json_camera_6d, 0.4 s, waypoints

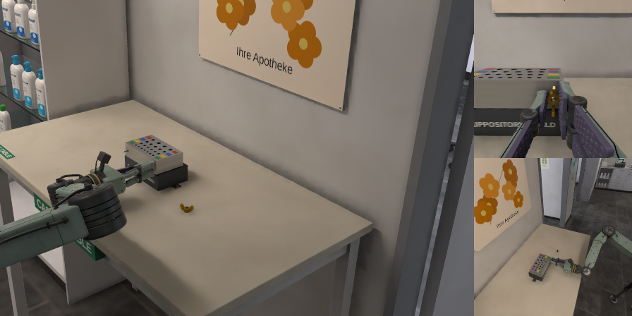R -252 28 1667, 74 -27 62, 67 35 -65, 13. Base. Camera 837, 4 -90 -44
{"arm": {"position": [-0.252, 0.028, 1.667], "rotation": [0.039, -0.898, -0.438, 0.671, 0.348, -0.654], "gripper": 0.013}, "base": [0.000, 0.000, 0.000]}

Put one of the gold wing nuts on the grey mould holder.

{"arm": {"position": [-0.250, 0.029, 1.670], "rotation": [0.289, -0.698, -0.655, 0.606, 0.663, -0.439], "gripper": 0.046}, "base": [0.000, 0.000, 0.000]}
